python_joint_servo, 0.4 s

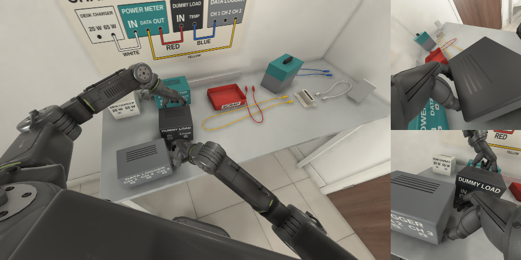R joints 24 9 -62 113 20 -67 55, 348 162 46, -24 47 -85, 89 46 0, 53, tips 13 7 105, 20 72 105, 5 72 105, -8 33 55, -18 33 50. L joints 54 50 -56 84 95 -66 -37, 544 222 79, -12 -6 -99, -48 88 1, 58, tips 10 -6 104, 18 -78 105, 5 -76 105, -8 -34 53, -18 -33 48. Torso joints 731. Base. Head 14 54. Camera 126 20 571, 56 14 -81, 25 -97 0
right.servo_j([0.417, 0.161, -1.091, 1.974, 0.353, -1.171, 0.962])
right.gripper.move(0.053)
right.move_thumb(0.013, 0.007, 0.105)
right.move_index(0.020, 0.072, 0.105)
right.move_middle(0.005, 0.072, 0.105)
right.move_ring(-0.008, 0.033, 0.055)
right.move_little(-0.018, 0.033, 0.050)
left.servo_j([0.941, 0.873, -0.983, 1.466, 1.662, -1.151, -0.653])
left.gripper.move(0.058)
left.move_thumb(0.010, -0.006, 0.104)
left.move_index(0.018, -0.078, 0.105)
left.move_middle(0.005, -0.076, 0.105)
left.move_ring(-0.008, -0.034, 0.053)
left.move_little(-0.018, -0.033, 0.048)
torso.move(0.731)
base.move(0.000, 0.000, 0.000)
head.move(0.252, 0.948)

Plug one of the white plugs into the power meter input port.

right.servo_j([0.546, 0.275, -1.064, 2.133, 0.498, -1.268, 1.042])
right.move_little(-0.018, 0.033, 0.049)
left.servo_j([0.961, 0.816, -0.978, 1.322, 1.705, -1.201, -0.752])
left.gripper.move(0.060)
left.move_thumb(0.013, -0.003, 0.104)
left.move_index(0.020, -0.076, 0.106)
left.move_middle(0.005, -0.075, 0.105)
left.move_ring(-0.008, -0.034, 0.054)
left.move_little(-0.018, -0.033, 0.049)
